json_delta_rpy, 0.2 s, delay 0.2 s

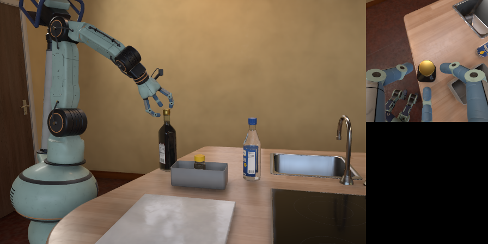R 318 -206 1178, 61 15 -78, -16 -94 -31, 55, tips 0 -37 146, 30 18 146, -30 18 146. Camera -232 -1350 1320, 48 86 -16, 87 -49 -2

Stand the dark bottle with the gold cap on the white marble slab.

{"arm": {"position": {"x": 0.6, "y": 0.4, "z": -1.4}, "grip": 0.37, "thumb": {"thumb_x": 0.0, "thumb_y": -8.0, "thumb_z": 2.8}, "index": {"index_x": 10.7, "index_y": 7.2, "index_z": 3.3}, "middle": {"middle_x": -10.7, "middle_y": 7.2, "middle_z": 3.3}}}
